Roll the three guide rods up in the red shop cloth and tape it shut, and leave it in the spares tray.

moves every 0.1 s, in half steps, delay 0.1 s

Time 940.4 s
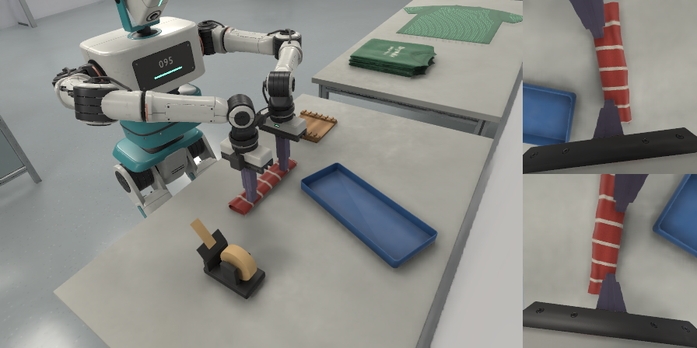C539 R478660418501600499580499441000e405579412 L501661451500600498420501560000e510597525

R500492500 L498492500
R497490504 L496490502
R491492507 L495492505
R485496510 L489496509
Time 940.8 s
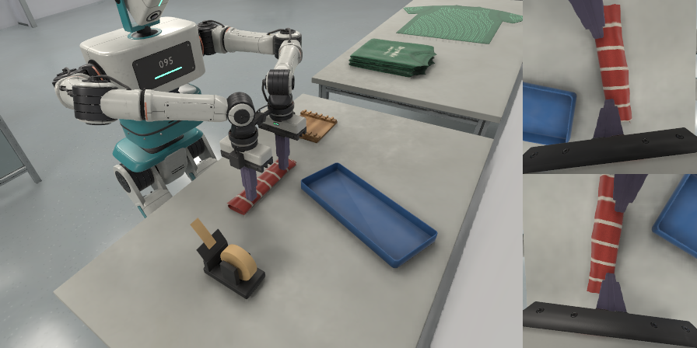C539 R478659419501600500580499441000e404578412 L501659451500600498420501560000e510596525

R481500512 L484500514
R482500514 L484500514
R481500512 L486502514
R485502510 L489504511502500500500
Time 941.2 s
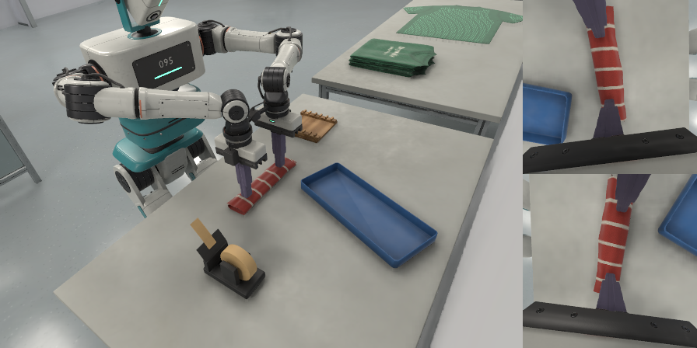C539 R474658421501600499581499441000e401577411 L498659454500600498420501560000e511596527

R491504507 L491506507
R496506502
L498504500
R500502500
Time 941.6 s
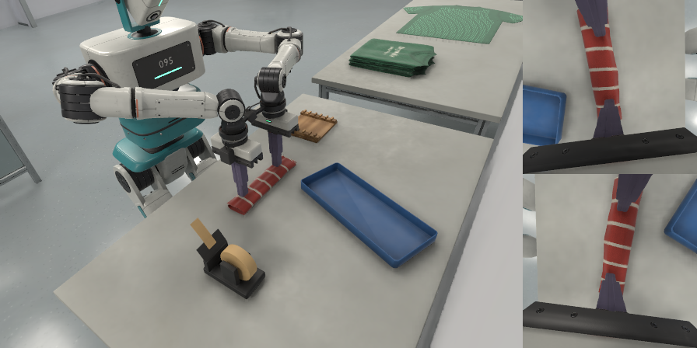C539 R472659423501600499580499441000e400576410 L496660455501600499420501559000e512596528

hold
hold
R500502500
L500502500
R500504500 L500504500
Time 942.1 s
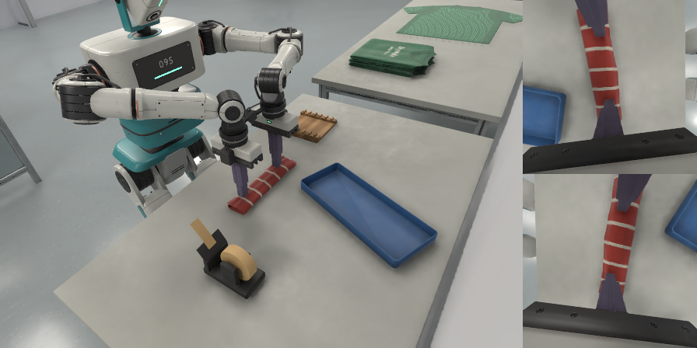C539 R472660423501600500580499441000e400576410 L496660455501600499420501560000e511596528

L500504500
R500504500 L502504500
R504504498 L504504498
R505504495 L505504495
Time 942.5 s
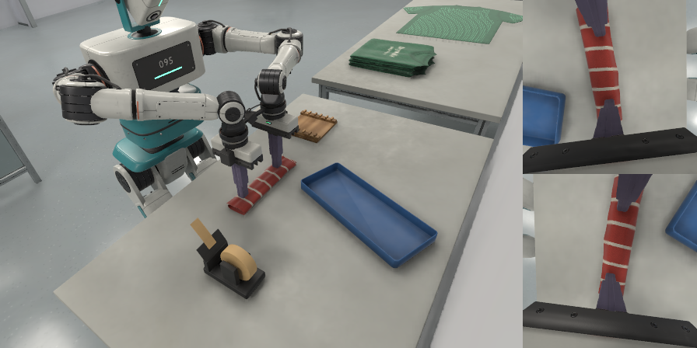C539 R472660423501600500580499441000e400577410 L496661455500600499420501560000e511597528

R507504495 L507504495
R509504495 L509504493
R509504493 L509504493
R509504493 L509504493
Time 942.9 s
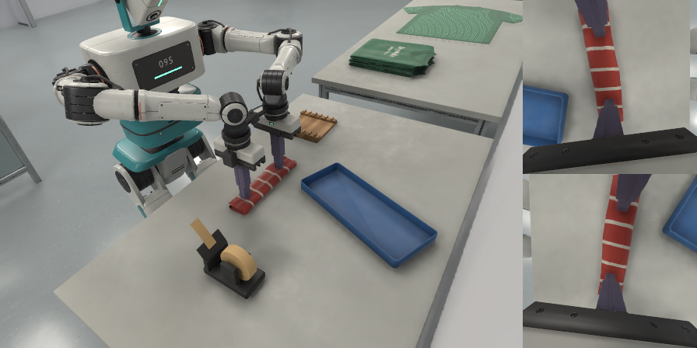C539 R473660421501600499580499441000e401578410 L498661454500600499420501560000e511597527

R511504493 L509504493
R511504493 L511504493
R509504493 L511502493
R509504493 L509504493
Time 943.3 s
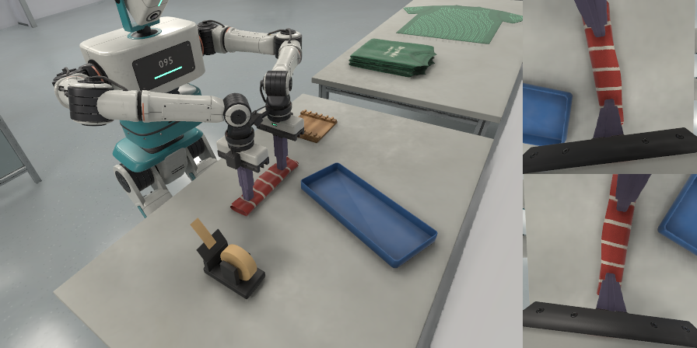C539 R476660420501600500580499441000e403578411 L500661452500600499420501560000e511597526

R509504493 L509504493
R509504493 L511504493
R509504493 L511502493
R509504493 L509504493
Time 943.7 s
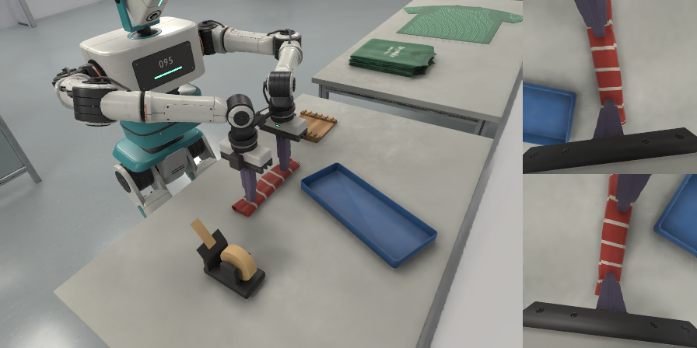C539 R478660418501600500580499441000e404579412 L502661451500600499420501560000e510597525

R509504493 L509504493
R509504493 L511504493
R509504493 L511504493
R511504493 L509502493
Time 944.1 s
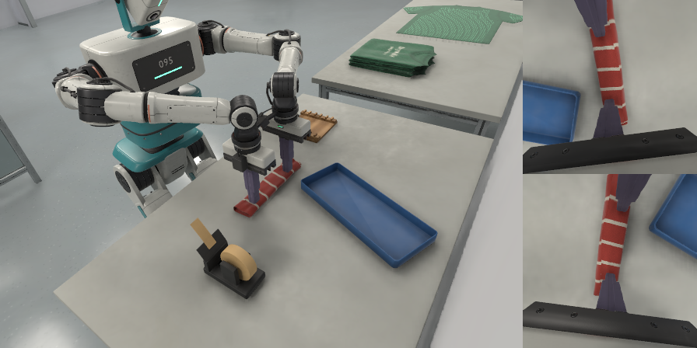C539 R480660417501600500580499441000e406580413 L504661449500600499420501560000e509597524

R511504493 L509504493
R509504493 L511504493
R509504493 L511502493
R509504493 L509504493
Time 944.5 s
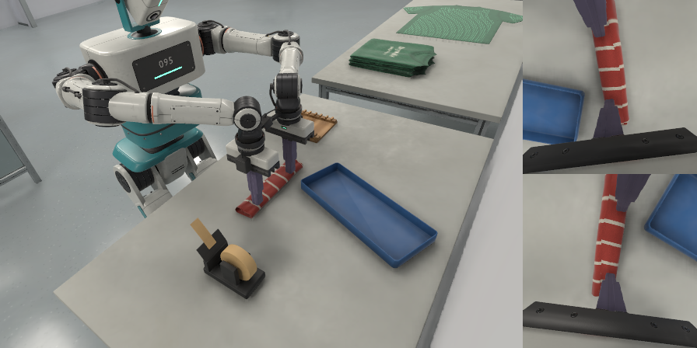C539 R482660415501600500580499441000e408581414 L506661448500600499420501560000e509597522

R509504493 L509504493
R507504493 L509504495
R507504495 L507504495
R506504497500498500500
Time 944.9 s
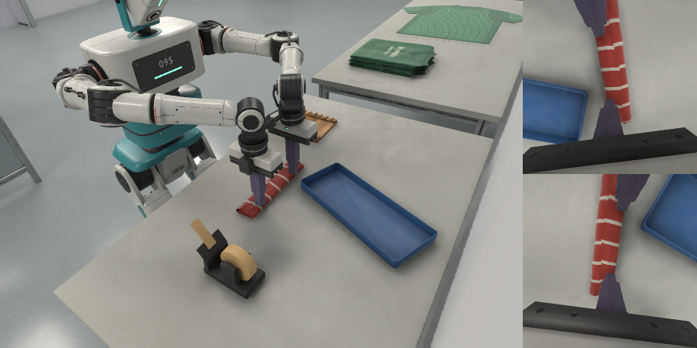C539 R484661414501600500580499441000e410582416 L508661446500600499420501560000e508596521

hold
L502502500
hold
hold
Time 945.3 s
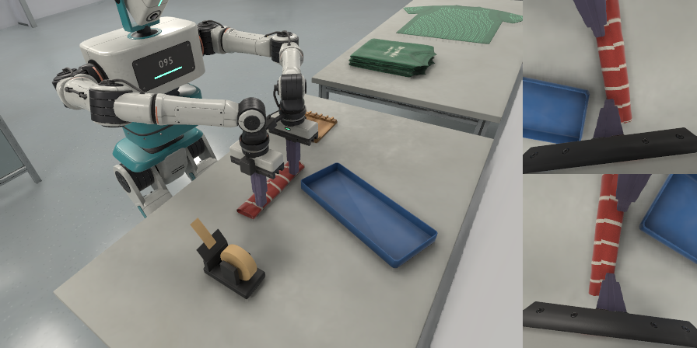C539 R484661414501600500581499441000e410583416 L508661446501600499420501560000e508596521

R500504500
hold
hold
L500504500
hold
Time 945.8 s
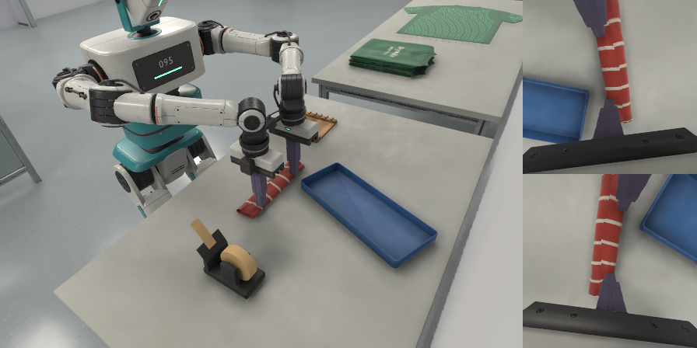C539 R484661414501600500581499441000e410583416 L508661446501600499420501560000e508596521

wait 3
R500500500
hold
R500496500
R498490500
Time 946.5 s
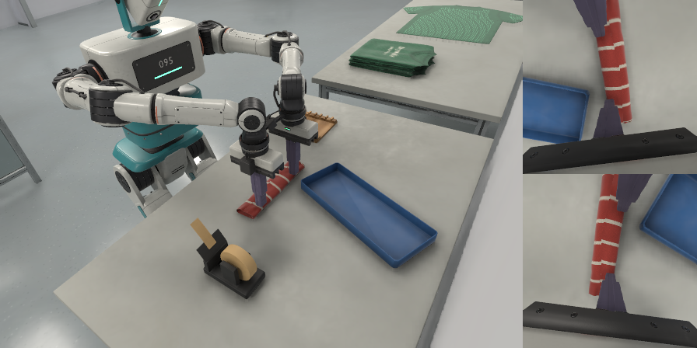C539 R484660414501600500581499441000e410582416 L508661446500600499420501560000e508596521

R496482497498500498500
R491478493498500496500
R482474488495500493500
R474468483493502489500
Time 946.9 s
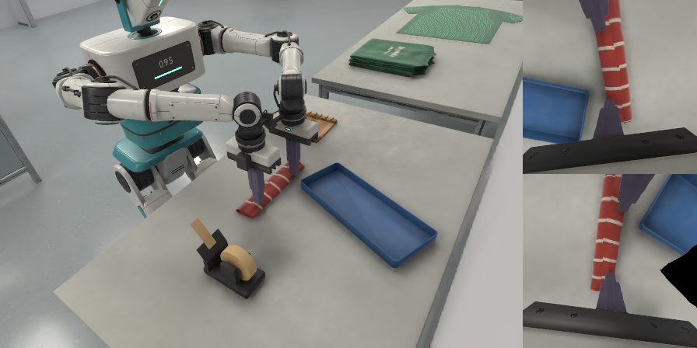C539 R482656413503600498581496441000e408580414 L508661446500600499420501560000e508596521

R467464478490502487500
R462462475488500485500
R458462471488500485500
R456462469488500483514
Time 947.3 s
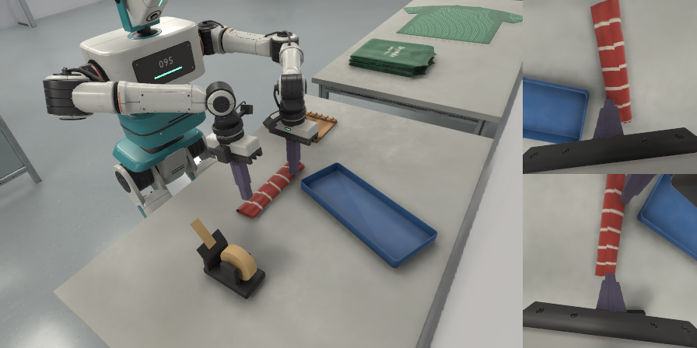C539 R475648408514598490579483442000e395572408 L508661446500600499420501560000e508596521

R455464467488500483507
R457466465488500483510
R461470461488500483500
R460472457486500484504
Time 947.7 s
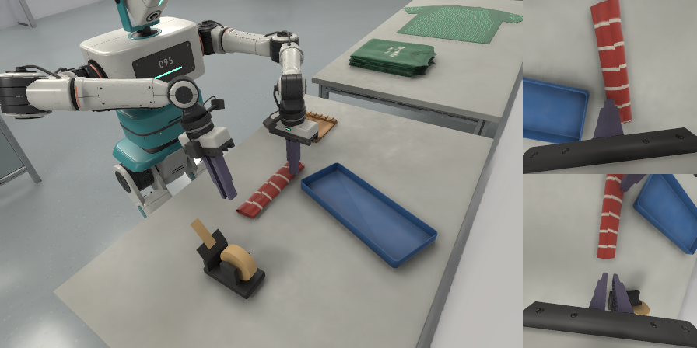C539 R465640400527594480576466444004e377568403 L508661446500600499420501560000e508596521

R460470455486500484500
R460470455488500483516
R460472457488500483500e423506498
R461476461488500485503
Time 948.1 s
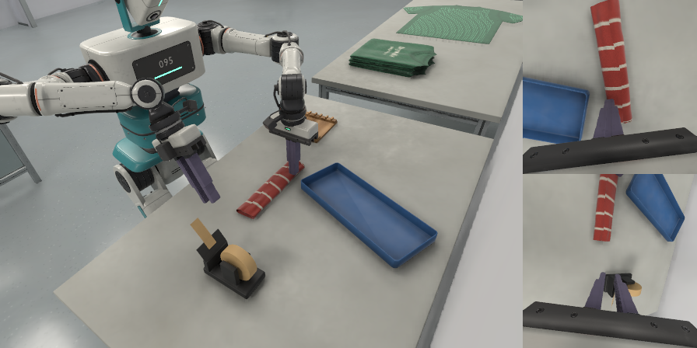C539 R456634391539587471570451448022e359568400 L508661446500600499420501560000e508596521

R467480464488500485500
R473486465490500487500
R482494468493500491500
R486500472493500493500
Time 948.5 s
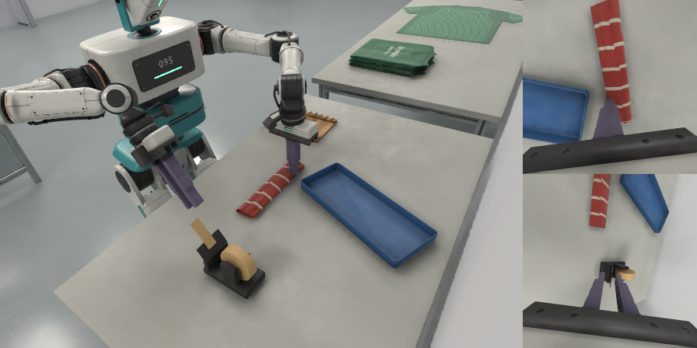C539 R449630383548580464564440453025e344572400 L508661446500600499420501560000e508596521

R493504477
R496508482498502498505
R498508486498502498500
R499506492500500498500
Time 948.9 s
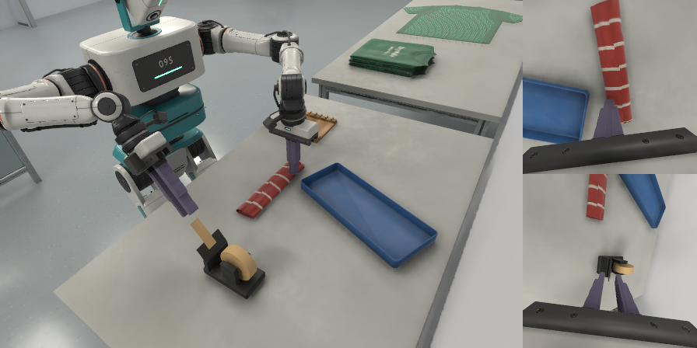C539 R448631379550577462562437454025e340575400 L508661446500600499420501560000e508596521

hold
R502502498500500500505
R502500498500500500505
R500500500500500500505
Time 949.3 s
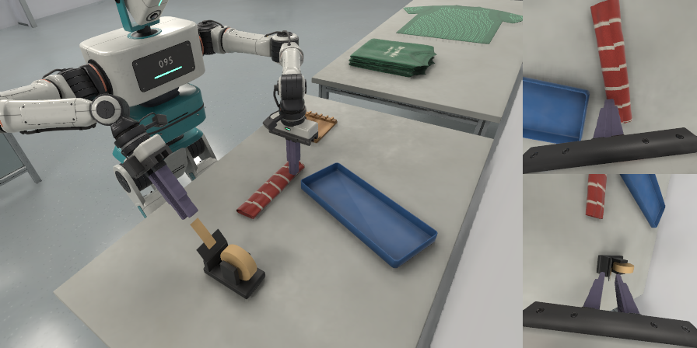C539 R448631378551577462562436454030e339576400 L508661446500600499420501560000e508596521

R500500500500500500497
hold
hold
R500500500500500500507
hold
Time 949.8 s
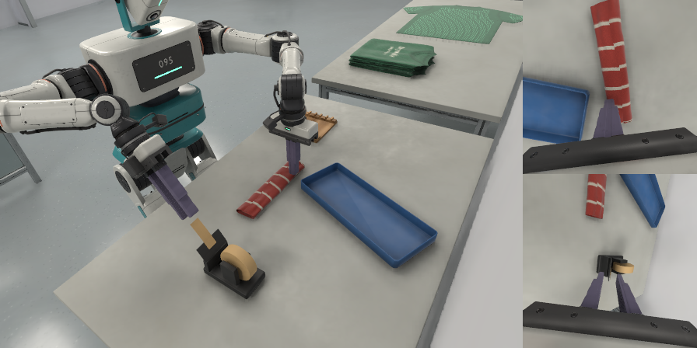C539 R448631378551577462562436454030e339576400 L508661446500600499420501560000e508596521

hold
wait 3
R503506496
R507510491
R511514491
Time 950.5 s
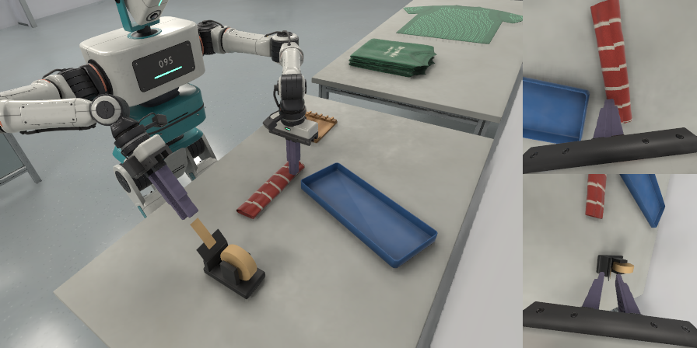C539 R448631377551577462562436454027e340576400 L508661446500600499420501560000e508596521

R513514490
R511516491
R509514491500500500489
R507510493
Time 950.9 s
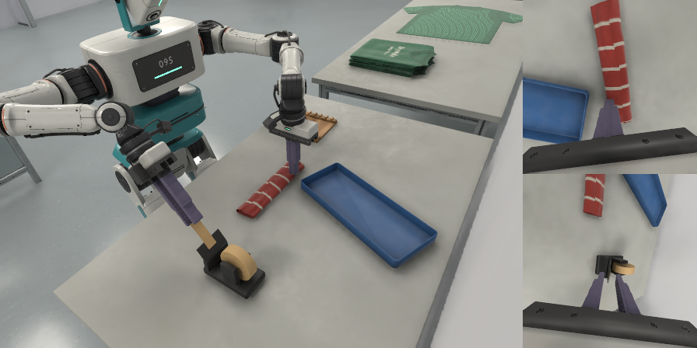C539 R450635375551577462562436454027e342576399 L508661446500600499420501560000e508596521

R506506497
R502504500
hold
hold
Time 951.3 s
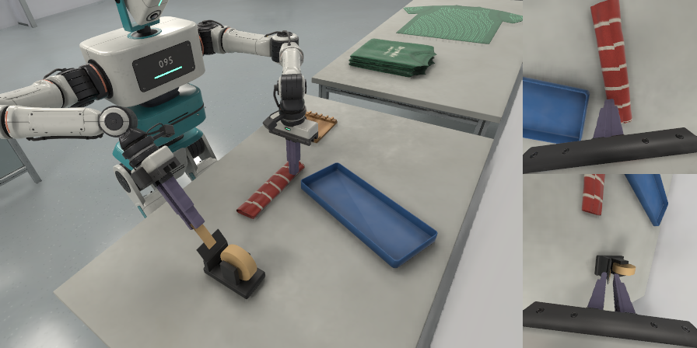C539 R451636374551577462562436454016e343577399 L508661446500600499420501560000e508596521

R500500500500500500484
hold
hold
hold
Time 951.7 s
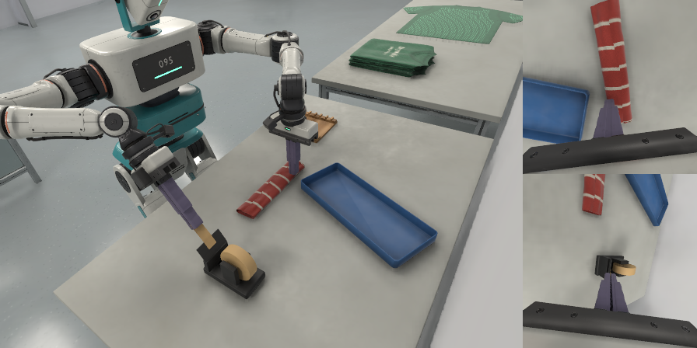C539 R451636374551577462562436454001e343577399 L508661446500600499420501560000e508596521

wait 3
R502498498
R503496496e504490501
R505494495
R507494493
R507494493
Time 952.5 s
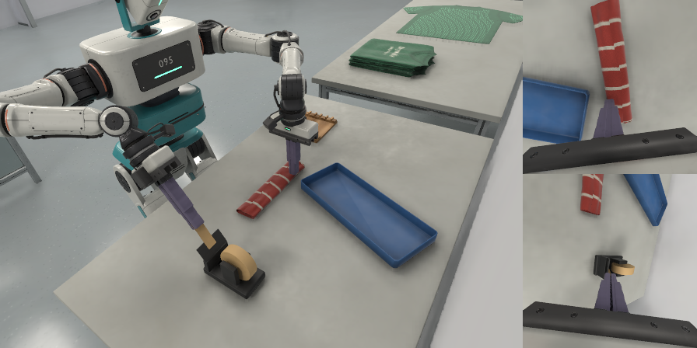C539 R452635374551577462562436454001e344575399 L508661446500600499420501560000e508596521

R507494493
R509496493
R509496493
R509496493
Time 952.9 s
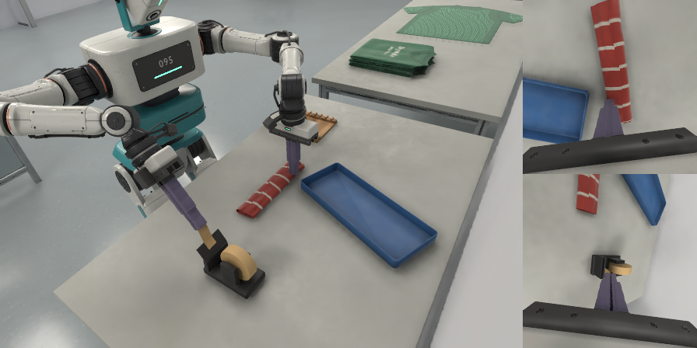C539 R454634372551577462562436454001e346575399 L508661446500600499420501560000e508596521

R509496493
R509496493
R509496495
R509494495
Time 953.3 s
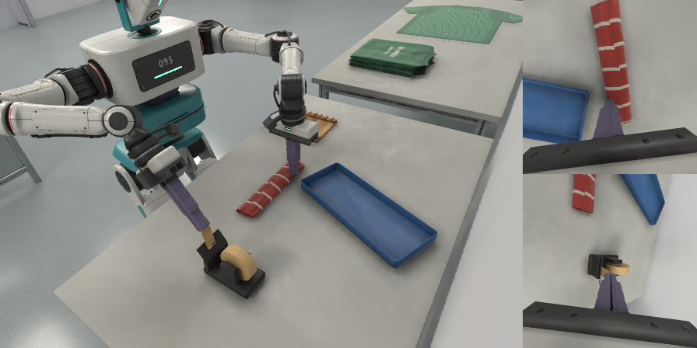C539 R456634371551577462562436454001e348574399 L508661446500600499420501560000e508596521

R509492495
R507490495
R507488495
R507490495
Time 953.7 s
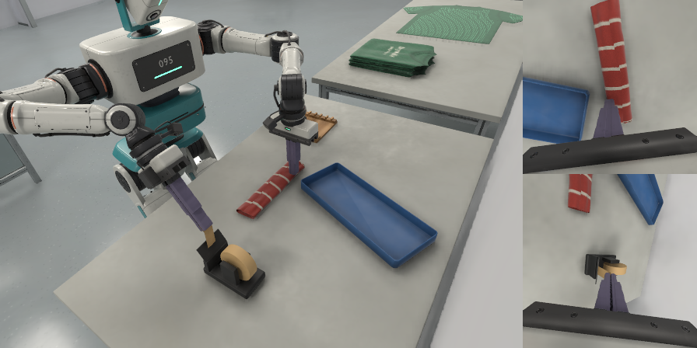C539 R458632370551577462562436454001e349574399 L508661446500600499420501560000e508596521

R506492497
hold
hold
hold
hold
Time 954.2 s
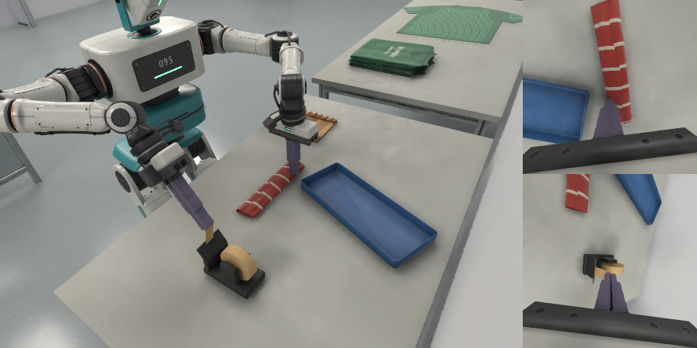C539 R459631369551577462562436454001e350573399 L508661446500600499420501560000e508596521

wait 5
R502498498
R503494496
R505492495
R505490495
R505490495
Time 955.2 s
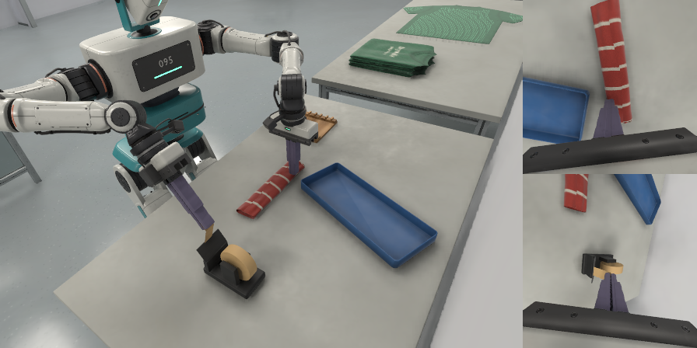C539 R459630368551577462562436454001e351573399 L508661446500600499420501560000e508596521

R504492498
R504490498
R502490498
R500492500
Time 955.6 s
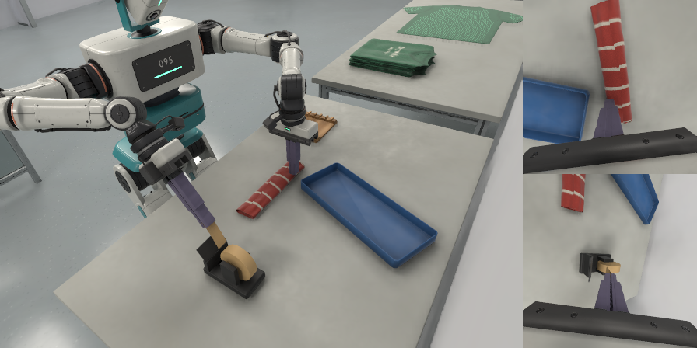C539 R460628368551577462562436454001e352572399 L508661446500600499420501560000e508596521

hold
hold
hold
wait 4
R498498502
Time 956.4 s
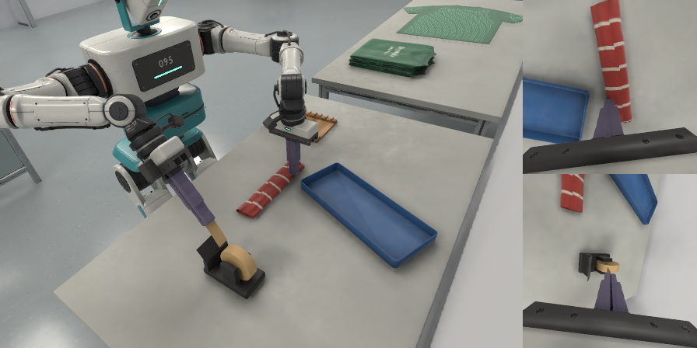C539 R460627368551577462562436454001e352572399 L508661446500600499420501560000e508596521

R497496508
R496494513
R492492517
R493494527
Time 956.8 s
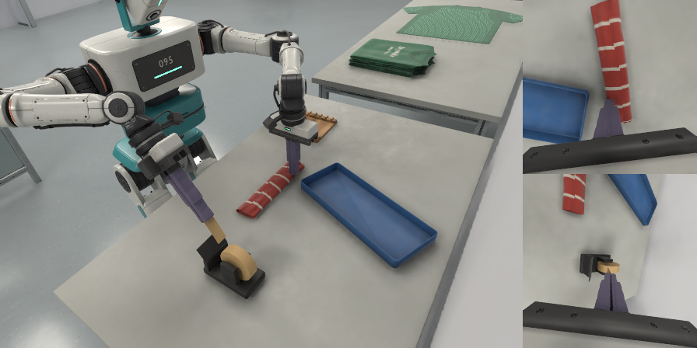C539 R459626370551577462562436454001e351572399 L508661446500600499420501560000e508596521

R499498536e497488506
R506502548498500498500
R511506555
R516514562500500498500
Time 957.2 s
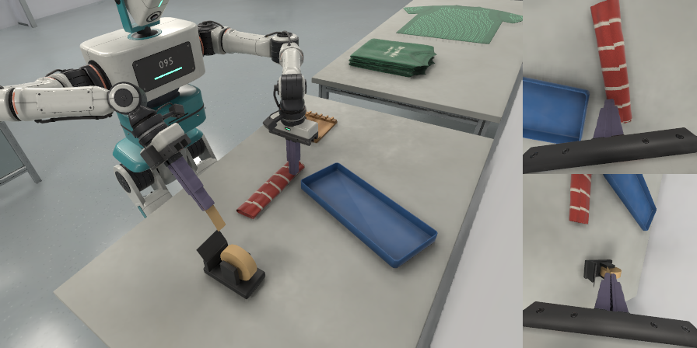C539 R460626380552576461561435455001e351570400 L508661446500600499420501560000e508597521

R523520568500500498500
R525522571498500498500e541486503
R527522571
R529522569500500498500
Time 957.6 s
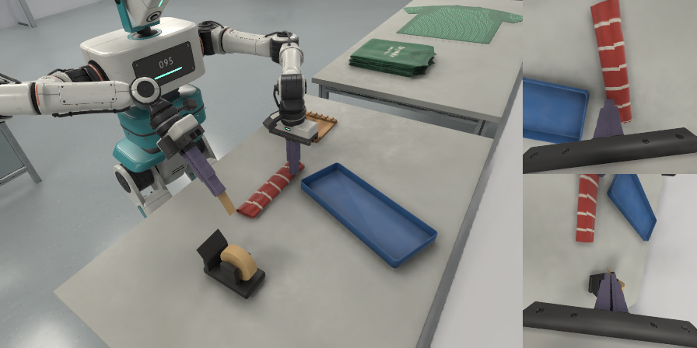C539 R464629394553575460560434456001e357568401 L508661446500600499420501560000e508597521

R531524567500498498500
R530526563e558532493
R530526559e560580480
R533528552500500498500e562602482
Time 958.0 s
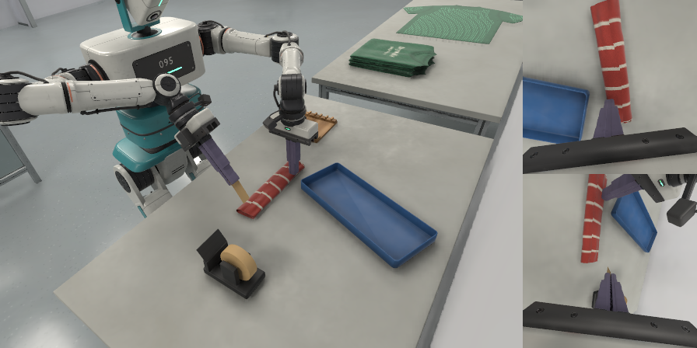C539 R470634408554574460560433457001e369569401 L508661446500600499420501560000e508597521

R536528548e562596494
R537528550e563586506
R537526552e564578514
R536524548e559562521
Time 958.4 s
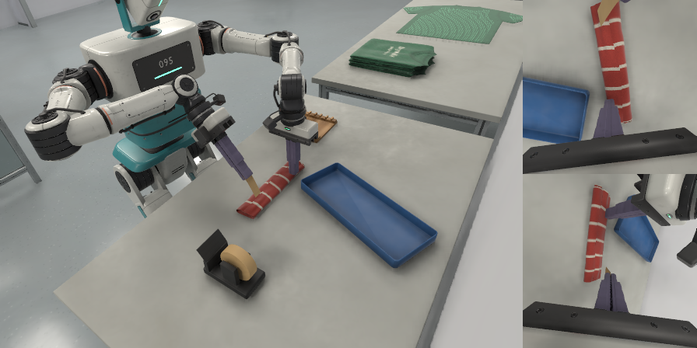C539 R478641419554574459560433457001e383590399 L508661446501600499420501560000e508596521

R534524544e553552523
R531522536e546546524
R530518530
R525518523e531522520
